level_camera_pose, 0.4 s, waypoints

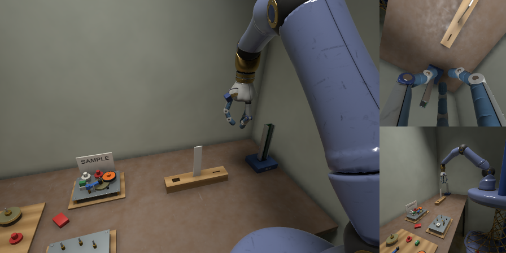R 182 353 653, 1 100 -4, -28 4 96, 25, tips 0 -21 146, 18 10 147, -18 10 147. Base. Camera 586, 1 50 87, 100 -2 0
R545588413501600496472504596025t500500500i500500500m500500500 B500500500

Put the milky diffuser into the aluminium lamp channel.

R509593398500600499471501596026
